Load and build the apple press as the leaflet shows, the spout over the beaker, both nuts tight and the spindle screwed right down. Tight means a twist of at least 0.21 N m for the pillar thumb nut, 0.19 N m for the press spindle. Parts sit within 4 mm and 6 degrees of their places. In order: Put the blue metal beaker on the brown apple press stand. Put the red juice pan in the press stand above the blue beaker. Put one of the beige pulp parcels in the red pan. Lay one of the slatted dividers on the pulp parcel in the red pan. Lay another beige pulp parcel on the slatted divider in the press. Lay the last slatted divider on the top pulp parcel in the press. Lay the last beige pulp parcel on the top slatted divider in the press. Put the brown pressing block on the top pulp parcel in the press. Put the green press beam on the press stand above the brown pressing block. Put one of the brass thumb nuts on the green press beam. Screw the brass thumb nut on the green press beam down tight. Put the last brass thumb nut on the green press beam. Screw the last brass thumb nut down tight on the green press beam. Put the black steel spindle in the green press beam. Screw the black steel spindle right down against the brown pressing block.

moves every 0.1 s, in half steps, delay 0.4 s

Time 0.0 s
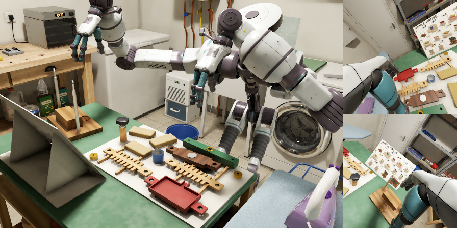C526 R413597581500600500450500413119t521487652i530630654m506630655e439627677 L531604491500600500550500587119t521514652i530370654m506370654e634609473

hold
R509506489t500503501i500497501m500496500e503492507 L514500500500498500500e517498497
R523516472502500501500t500507501i500493501m500493500e502488508 L538500501500494500500e542482499
R539526456501500503500t500510501i500490501m500490500 L563500503500492500500e578458502
R551532445502500504500t500511500i500490500m500490500 L580500506500490500500e605436508
R561540435502500504500t500510500i500491500m500489500 L593498509500488500500e623430517
R564542425502500504500t500510500i500490500m500489500 L598498508502486501500e630428529
R567544422502500504500t500510500i500490500m500489500e491514446 L601498507502486501500e630432539
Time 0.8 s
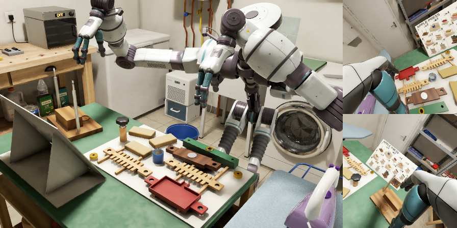C526 R416600577499600501450500413112t521492653i530623655m506625654e439626678 L536605491500600500547500588119t521514652i530370654m506370654e638607473

R568546423502500504500t500511500i500490500m500489500e493506450 L604498510503486499500e623442546
R570546424502498504500t500511500i500490500m500489500e492514440 L603498511501486498500e606470540
R570546424502498504500t500499500i500501500m500499500e495518429 L601498507500486500500e593500533
R568546420502500504500t500508500i500495500m500497500e496506435 L598500505503486499500e584514532
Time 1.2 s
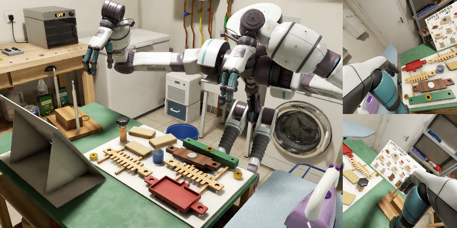C526 R429608562496600502450500413085t521505653i530610655m506611654e437630669 L556605493500600499539501592119t521514652i530370654m506370654e664593476

R566546419502500504500t500499500i500498500m500498500e497506428 L597498507501486498500e581516533
R568544423501500506500t500504500i500496500m500495500 L590498510501488498500e573518532
R572546425501500506500i500498500m500499500e503510423 L580500506501488498500e565518532
R570546424t501514499i500491499m500496499e505500424 L565500503501490498500e554514527
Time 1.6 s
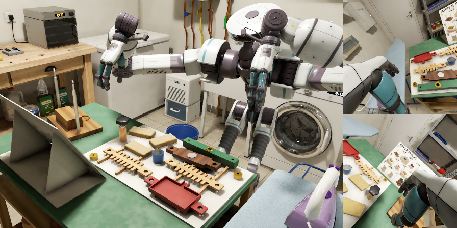C526 R443618545493600504450500413069t521513653i530603655m506602655e436633655 L579605495499600499529501596119t521514652i530370654m506370654e688586484

R567548422502500504500t500501500i500498500m500498500e510508417 L550498505501492498500e540510522
R567548422502498504500t500501500i500498500m500499500e511500418 L528498504
R568546423502498504500t499496500i500502500e513492422 L511500502
R570542424501500506500e519500414
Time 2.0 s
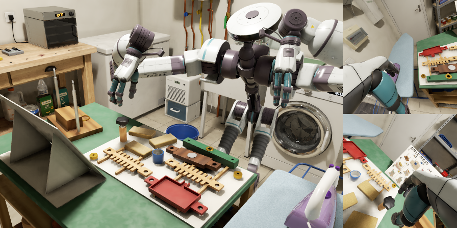C526 R458628528490599506450500413060t521518653i530598655m506598655e435635638 L598605496499600500520500598119t521514652i530370654m506370654e705590491

R572542425501500506500t500499500i500501500e525506409
R569548426501500506500e525492420 L499500497
R565548428501500506500e527490424
R558546438e529506431
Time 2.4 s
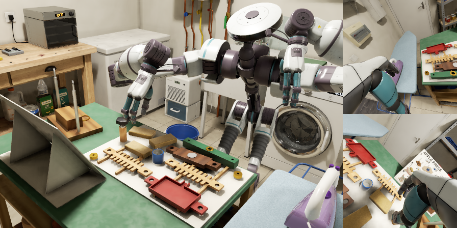C526 R473638511487599509450501413055t521520653i530595655m506596654e438634620 L603604497500600500517500598119t521514652i530370654m506370654e711592495

R549542444e528518440
R532536459
R516536479499498502500
R504524493
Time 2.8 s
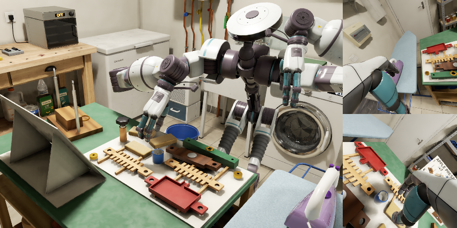C526 R487648495483598511450500413056t521520653i530596655m506597654e443633601 L603604496500600500517500598119t521514652i530370654m506370654e711592495

R501512498
hold
hold
R500502500
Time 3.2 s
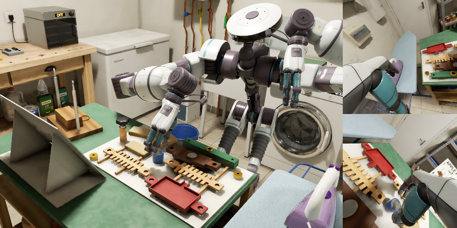C526 R493657488482598510451500413056t521520653i530596655m506597654e448638592 L603604496500600500517500598119t521514652i530370654m506370654e711592495

R499516502
R499530502501502498500
R500532500
R498524499t500502500i500498500m500498500
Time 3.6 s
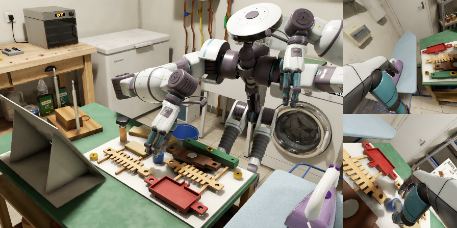C526 R493657488482598510451500413056t521520653i530596655m506597654e448638592 L603604496500600500517500598119t521514652i530370654m506370654e711592495

R498514499t500505500i500494500m500495500
R500506500t500509500i500491500m500492500
R500502500t500510500i500495500m500490500
Rt500504500i500494500m500495500
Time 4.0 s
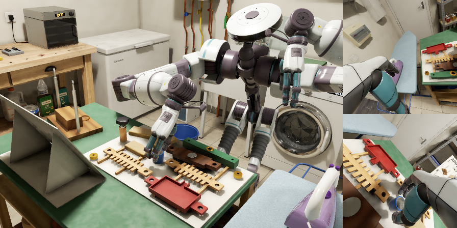C526 R493663488483598511450501413056t521520653i530596655m506596654e448641593 L603604496500600500517500598119t521514652i530370654m506370654e711592495

Rt500503500m500496500
Rt500504499i500496499m500499499
Rt501512497i500493498m500497499
Rt501515497i500492498m500496499
